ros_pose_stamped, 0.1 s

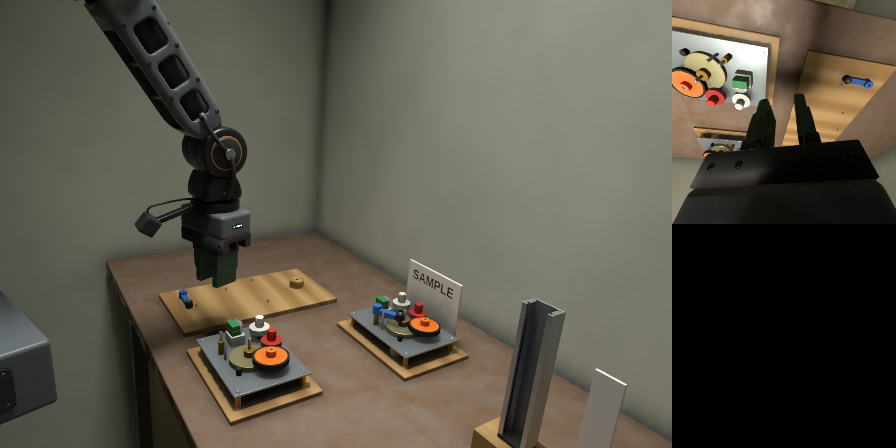R 429 -50 117, 0 0 -100, -7 100 0, 26. Base. Camera 22 -636 422, 72 62 -30, 67 -74 6
pose: {position: {x: 0.4291, y: -0.0496, z: 0.1167}, orientation: {x: 0.036, y: -0.999, z: 0.002, w: 0.001}}
gripper: {position: 0.0263}
base: {forward: 0.0000, left: 0.0000, turn_left: 0.000}

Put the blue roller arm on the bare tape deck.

pose: {position: {x: 0.4343, y: -0.0274, z: 0.1147}, orientation: {x: 0.115, y: -0.993, z: 0.002, w: 0.001}}
base: {forward: 0.0001, left: 0.0000, turn_left: 0.000}
